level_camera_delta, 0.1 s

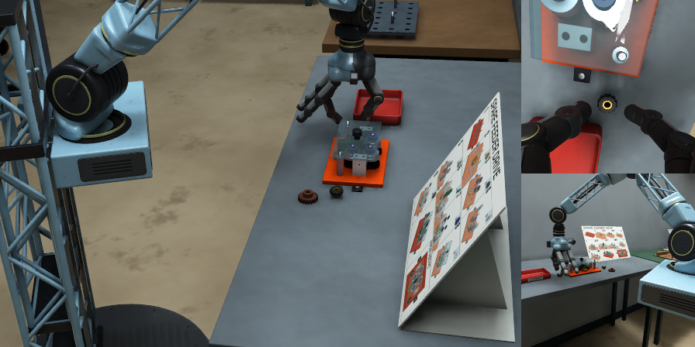R 181 898 1818, 0 100 0, -100 0 9, 41, tips 0 -33 175, 30 121 161, 0 31 178, -30 122 159. Camera 949, -2 50 86, 100 5 0

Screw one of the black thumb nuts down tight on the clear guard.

R499519500500500500501t500500500i500504496m500500500r500502498
